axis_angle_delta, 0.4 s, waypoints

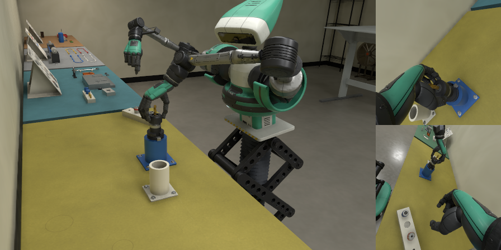R 429 -342 1121, 1 0 -100, 43 90 1, 25, tips 16 19 124, 15 74 126, 6 44 74, -10 41 66, -21 39 60. L 490 67 1042, -1 0 -100, -97 25 1, 43, tips 16 -18 124, 21 -76 125, 4 -77 125, -12 -72 122, -28 -74 109. Base. Camera 851 1095 1443, -40 -84 -37, -91 42 2

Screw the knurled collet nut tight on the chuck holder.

right position: 0.1 0.0 0.0; rotation: -0.98 0.19 0.09 0.1; gripper: 2.4; thumb: 0.0 0.1 0.0; index: 0.0 -0.1 0.0; middle: 0.0 0.0 0.0; ring: 0.0 0.0 0.0; little: 0.0 0.1 0.0
left position: 0.0 0.1 -0.1; rotation: -0.01 0.00 -1.00 46.0; gripper: 2.9; thumb: -0.2 -1.2 -0.2; index: 0.0 0.7 -0.1; middle: 0.0 0.3 -0.1; ring: 0.0 0.0 0.0; little: 0.0 0.0 0.0
base: 0.0 0.0 0.0
